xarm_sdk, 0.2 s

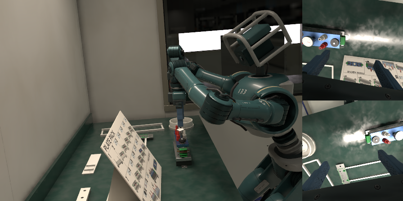R 379 -173 1038, 0 0 -100, 0 100 0, 110. L 388 143 999, 0 0 -100, 11 99 0, 99. Base. Camera 462 1409 1365, 3 -98 -21, -100 -1 -8
right.set_servo_cartesian([378.7, -172.8, 1037.9, -180.0, 0.0, 180.0])
right.set_gripper_position(850)
left.set_servo_cartesian([388.3, 142.9, 998.8, 179.9, 0.0, 173.6])
left.set_gripper_position(768)
base.move(0.0, 0.0, 0.0)

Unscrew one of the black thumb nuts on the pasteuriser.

right.set_servo_cartesian([378.7, -172.8, 1038.1, -180.0, 0.0, 180.0])
left.set_servo_cartesian([387.8, 132.1, 990.8, 179.9, 0.0, 165.1])
left.set_gripper_position(459)
base.move(-0.1, -0.1, 0.0)
